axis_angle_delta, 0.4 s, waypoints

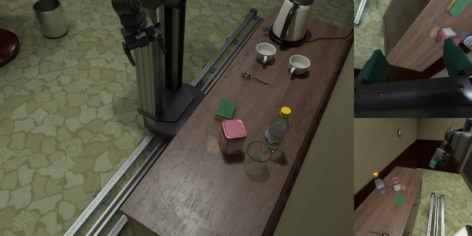R 175 -506 307, 26 8 -96, 61 76 23, 94. Camera 647 -1121 954, -31 54 -78, 85 52 2

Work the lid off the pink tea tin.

position: 11.0 -1.2 1.7; rotation: 0.53 -0.17 -0.83 37.3
